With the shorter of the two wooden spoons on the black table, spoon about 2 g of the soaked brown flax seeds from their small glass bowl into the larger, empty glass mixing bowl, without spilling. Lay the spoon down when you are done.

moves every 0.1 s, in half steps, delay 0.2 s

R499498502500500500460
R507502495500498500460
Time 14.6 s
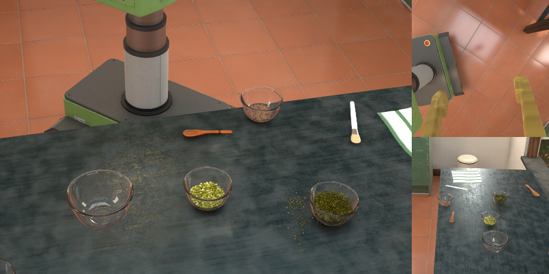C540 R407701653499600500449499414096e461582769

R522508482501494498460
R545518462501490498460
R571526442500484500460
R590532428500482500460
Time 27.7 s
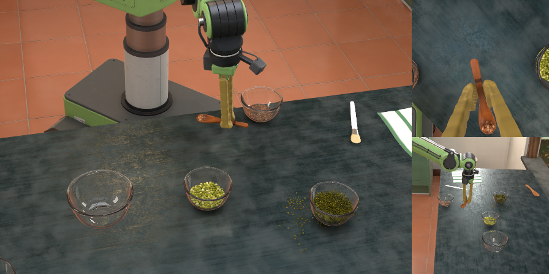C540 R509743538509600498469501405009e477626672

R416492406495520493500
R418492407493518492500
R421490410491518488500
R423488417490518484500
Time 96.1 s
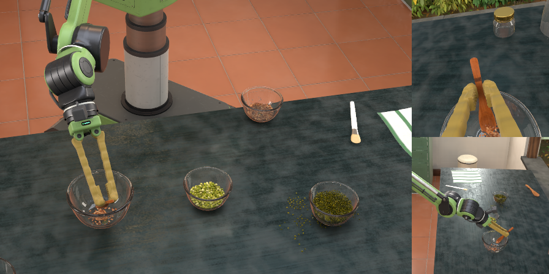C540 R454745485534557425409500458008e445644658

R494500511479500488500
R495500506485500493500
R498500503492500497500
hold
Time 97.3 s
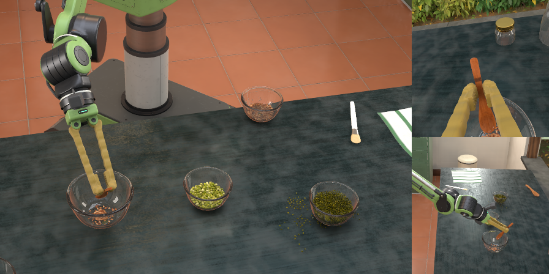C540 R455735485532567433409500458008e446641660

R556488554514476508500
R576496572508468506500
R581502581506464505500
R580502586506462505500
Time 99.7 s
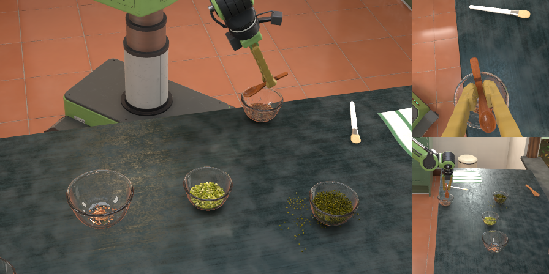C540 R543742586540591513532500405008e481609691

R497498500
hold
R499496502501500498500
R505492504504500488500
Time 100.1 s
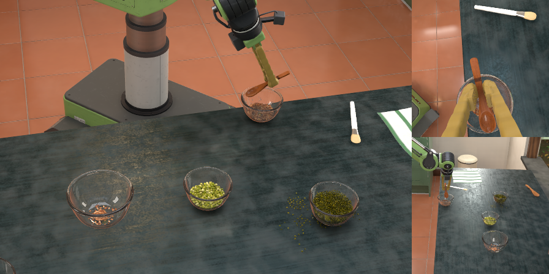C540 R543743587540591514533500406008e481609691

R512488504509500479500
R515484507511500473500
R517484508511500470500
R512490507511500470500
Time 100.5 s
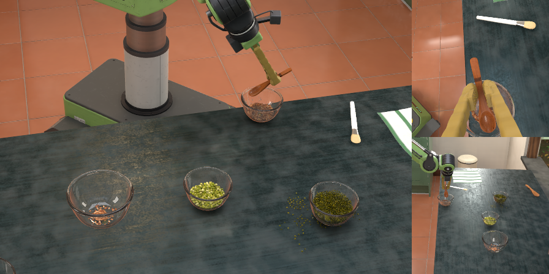C540 R546740588554582519533500406008e479610689

R509502505512500469500
R505518504512498469500
R500526500511500470500
R502526501511500470500
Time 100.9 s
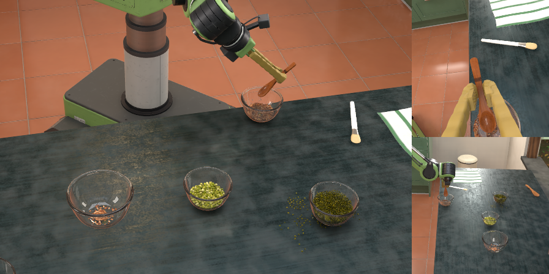C540 R548742589569568524533500406008e477616682

R500522503511500470500
R497518500511500470500
R497516500510498475500
R496518499507498485500
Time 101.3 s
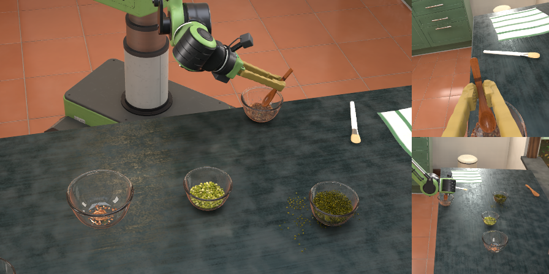C540 R549747589582549528533500406008e475626672

R496516502501500496500
R494510501498500506500
R493506499495500513500
R494506498494500518500
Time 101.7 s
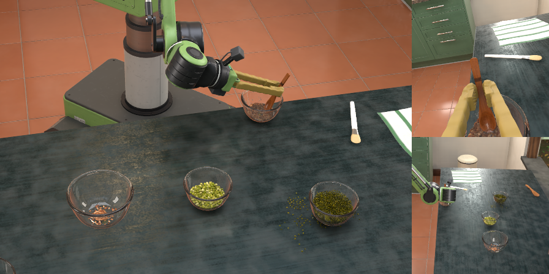C540 R548751589584545530533500406008e474630668

R494506498492500519500
R494506498492500519500
R493506499492500519500
R493506499492500519500
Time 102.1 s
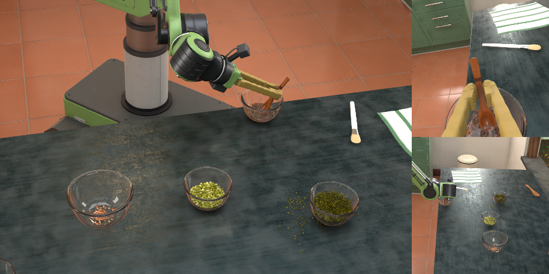C540 R547753588577557527534500406008e475626672

R493506499492500519500
R493506499494500521500
R491506498493500522500
R494504498491500524500
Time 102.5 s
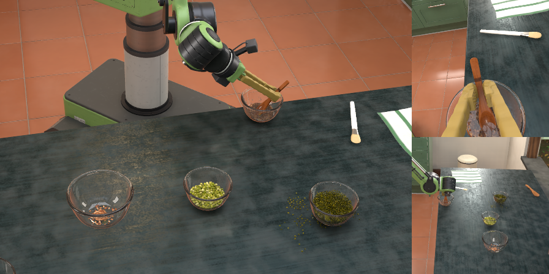C540 R546754588568569524534500406008e477622675

R496500502490500525500
R497498500490500525500
R497496500489500524500
R497494500489500527500
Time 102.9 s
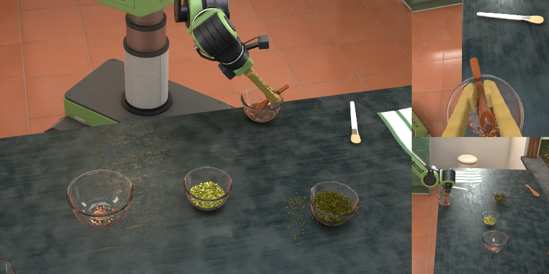C540 R545755588552583519534500406008e480618680

R499494502488502531500
R500492503488500534500
R500490503487500536500
R502490501486500534500
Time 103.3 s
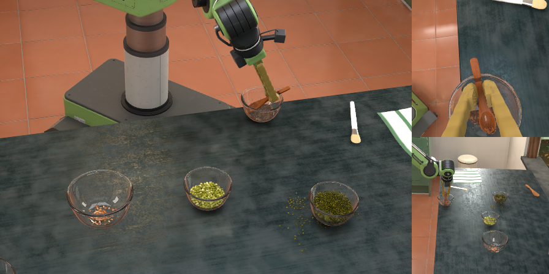C540 R545754588533593513534501406008e485613687

R503486502487500533500
R503482502488500531500
R503478502489500527500
R502482504492500517500
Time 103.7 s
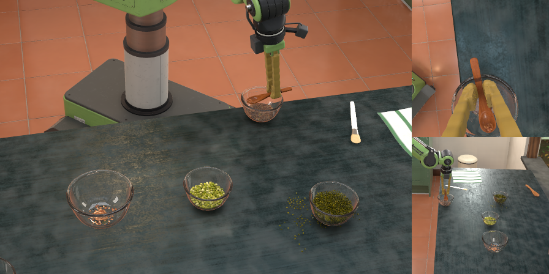C540 R546751588507600503534500406008e491610693

hold
hold
hold
hold
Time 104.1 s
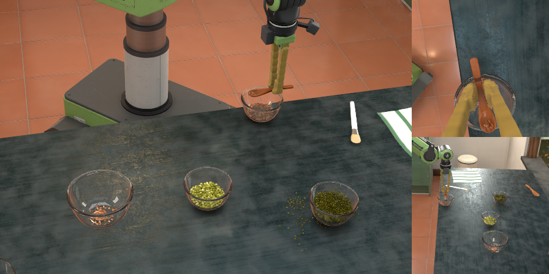C540 R546750588502600500534500406008e492609695

R492492491500502500500
R483486479502506501500
R468482460500512500500
R456480440500518500500
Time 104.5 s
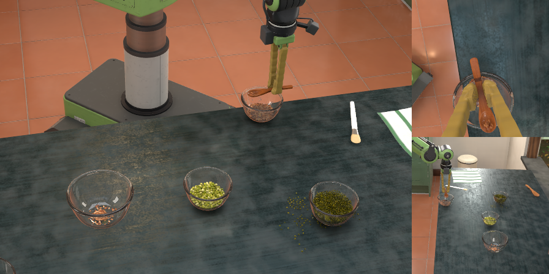C540 R545748586501600501532500405008e492610694

R439480422500524500500
R431484410500526497500
R424488405499528494500
R421492400499528494500
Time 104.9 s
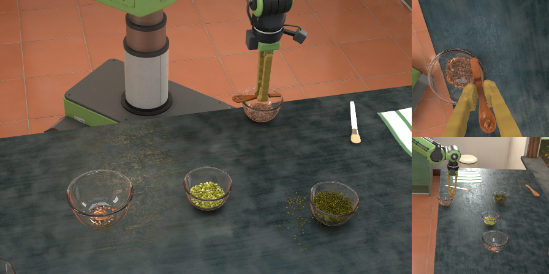C540 R533745570502600501515501401008e487614687

R419492399499528494500
R418492400498530493500
R418490400497530495500
R418492400497528495500
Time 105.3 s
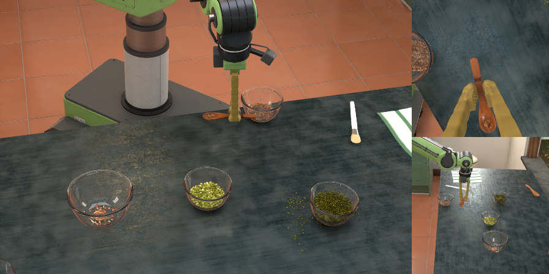C540 R515743548507600501493501400008e479623675

R417492399497530495500
R417492402496530492500
R419490406495528491500
R418490410491526488500
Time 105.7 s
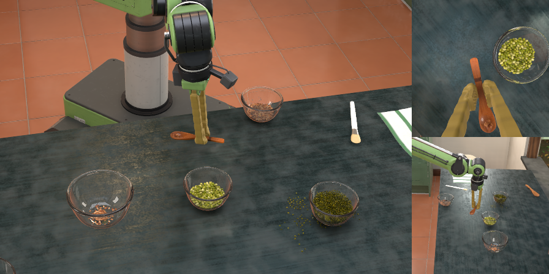C540 R497741525512599498471501404008e471637663

R421488415490526484500
R421488415489526481500
R422486418488526480500
R424486422485524480500
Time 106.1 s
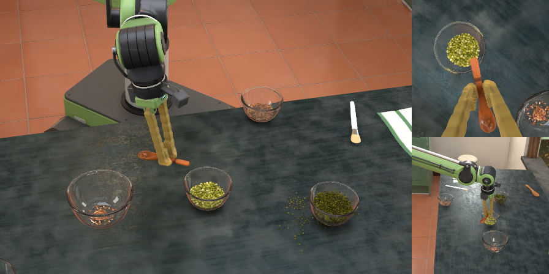C540 R479739506522597490453501412008e460651654

R429488429485522480500
R437490435485522483500
R451494452489516489500
R471494472491510493500
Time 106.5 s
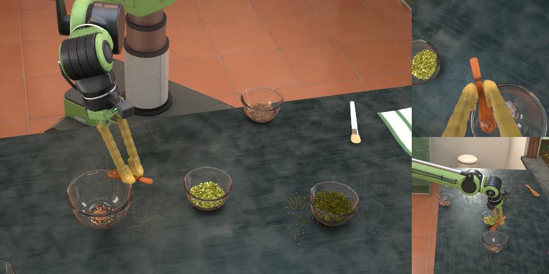C540 R462737489532591475437501422008e450665648

R486496489
hold
hold
hold
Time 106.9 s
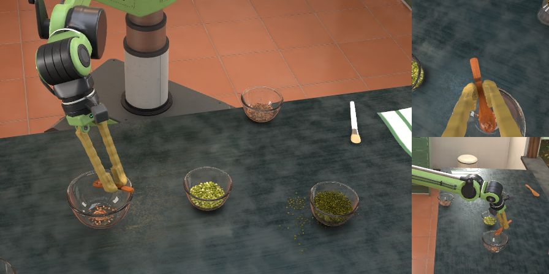C540 R459736486533590471435500424008e448668647

hold
hold
hold
hold
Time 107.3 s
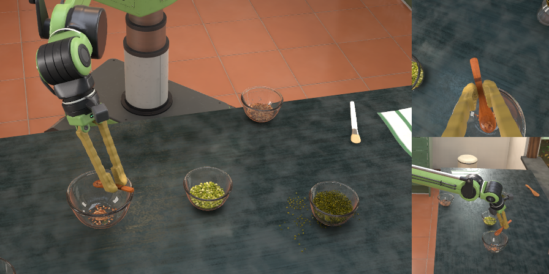C540 R460736486533590471435500424008e448668647

hold
hold
R500506500497500495500
R500516500491500488500
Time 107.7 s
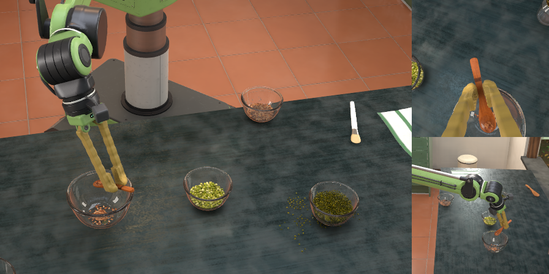C540 R460737486534590471435500424008e448668647

R500528500485500480500
R502534501479500476500
R498526503478500473500
R491512505477500471500
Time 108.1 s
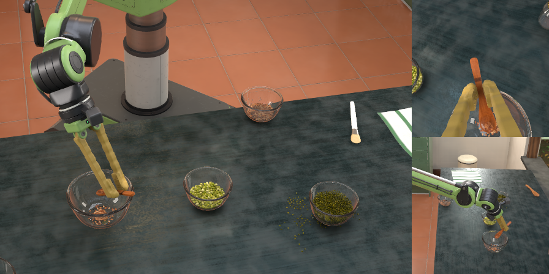C540 R461742486544581462435499424008e445661650

R489504507477500471500
R490500510477500471500
R488500509477498471500
R488502509477498471500
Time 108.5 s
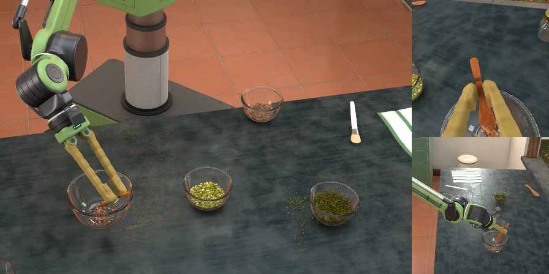C540 R459744488559562448435499424008e439656653

R488502506483500476500
R492500507490500484500
R496498505495498493500
hold
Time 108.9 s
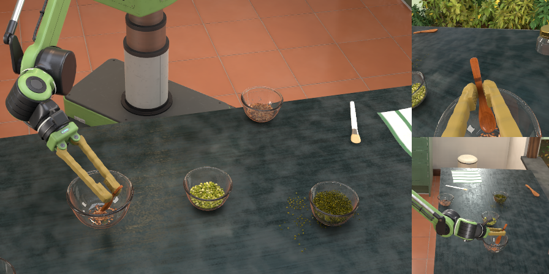C540 R457745489568544441435500424008e435658653

hold
hold
R500492500503500502500
R501484498507500508500
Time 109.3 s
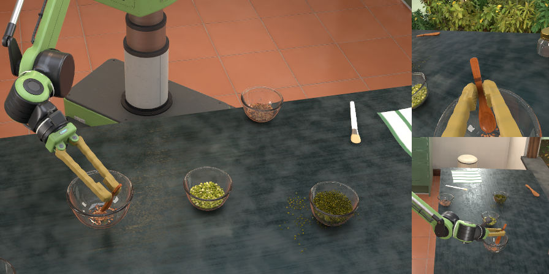C540 R457745489569543441435500424008e435659652

R504474498513500515500
R505464497520500523500
R508458496522500527500
R507460498523500529500
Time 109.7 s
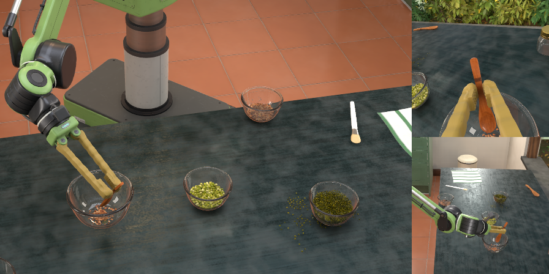C540 R458739488562558448436500423008e437655654

R506470515523502529500
R508482535523500529500
R510500559521498529500
R507516579523498529500
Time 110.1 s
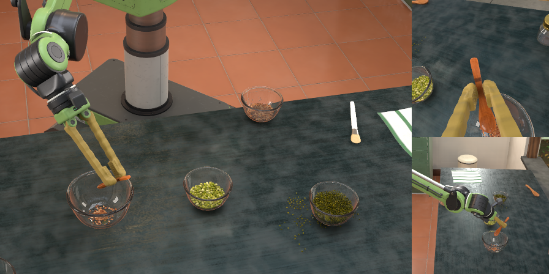C540 R460734491550576459436500423008e443650655

R508520593523498529500
R508526593525498530500
R508532590523498529500
R507540582523498529500
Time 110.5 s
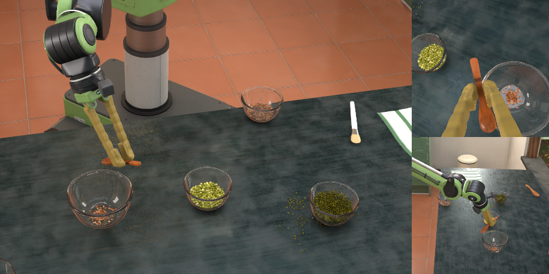C540 R462738510532591473437500423008e450636662

R502552565523498526500
R503562551521498524500
R502568540518498522500
R502568532518498519500
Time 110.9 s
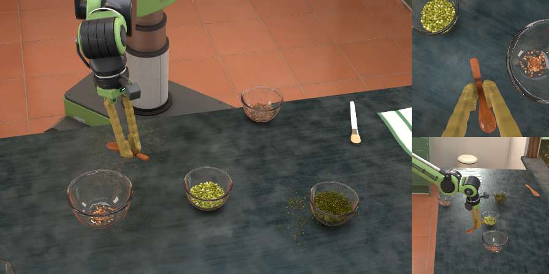C540 R464751526512599490437499422008e456633664

R499560524515500514500
R500546516510500510500
R500532510507500508500
R499526502503500505500
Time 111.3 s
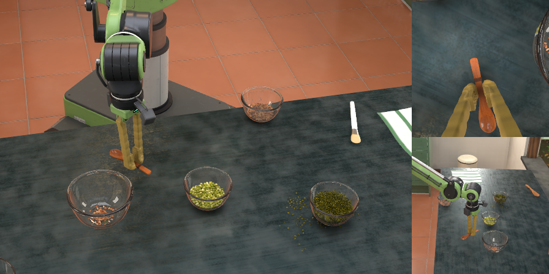C540 R464762530503600498438500422008e459639660

R497516500503500502500
R499510502
hold
R499500502
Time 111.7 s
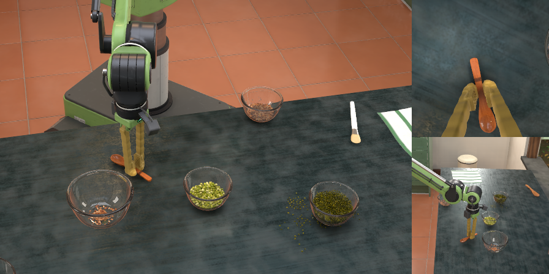C540 R464767530500600500438500422008e460643658

hold
hold
R497498500500500500522
R497498500
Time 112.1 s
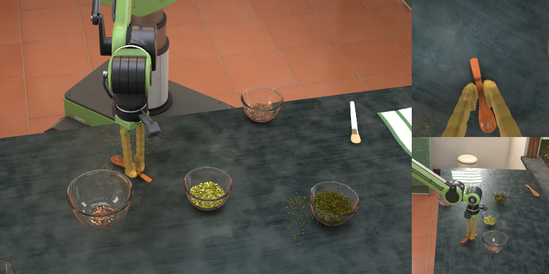C540 R464767530500600500438500422008e460643658

hold
hold
hold
hold
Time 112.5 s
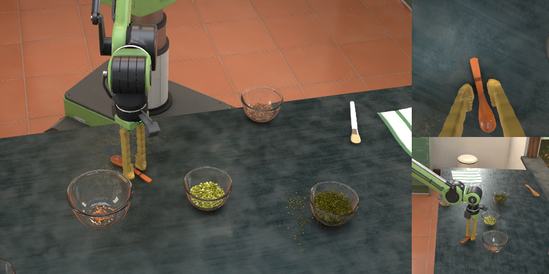C540 R464767530500600500438500422030e460643658

hold
hold
R499496502
R499492502
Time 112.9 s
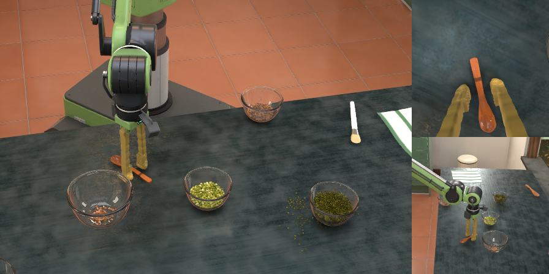C540 R464767530500600500438500422030e460643658

R499482502
R499464502
R497446500
R497424500
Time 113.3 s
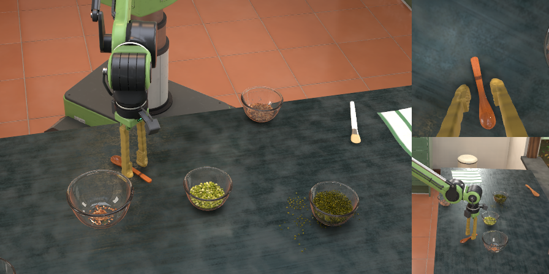C540 R464763531500600500438500422030e460641659

R499406502
R499400502
R497406500
R497430500
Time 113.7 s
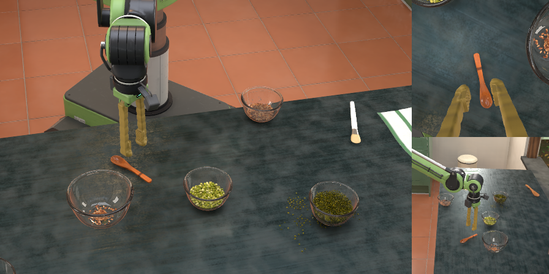C540 R464744530500600500438500422030e460633664

R499452502
R499478502
hold
hold
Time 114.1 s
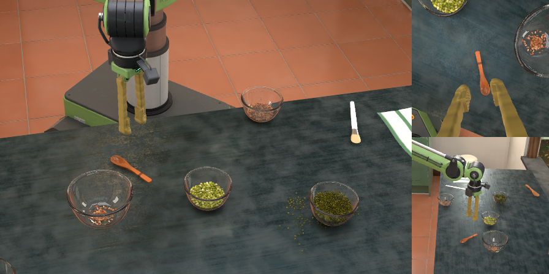C540 R464733531500600500438500422030e460629667

hold
hold
hold
hold
